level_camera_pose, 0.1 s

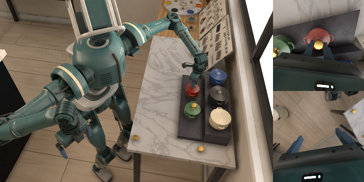R -224 837 458, 0 100 0, 63 0 78, 110. L 370 1101 1026, 0 100 -1, 57 1 82, 31. Base. Camera 1216, 1 75 66, 100 -1 0
R444709365500600500563500578110 L592775506500600499557501582031 B500500500

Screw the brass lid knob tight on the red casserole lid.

L592776507500600500588500547000
